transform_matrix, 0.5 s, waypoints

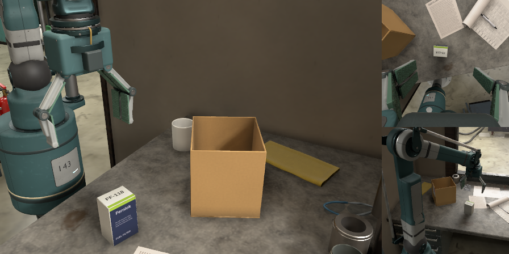R 592 -281 284, 0 0 -100, -24 -97 0, 156. Camera 1116 -763 622, -45 78 -44, 87 50 0
matrix: 0.970 -0.242 -0.002 0.592 -0.242 -0.970 -0.002 -0.281 -0.001 0.002 -1.000 0.284; gripper: 0.156

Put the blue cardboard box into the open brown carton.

matrix: 0.952 -0.305 -0.003 0.615 -0.305 -0.952 0.000 -0.262 -0.002 0.001 -1.000 0.156
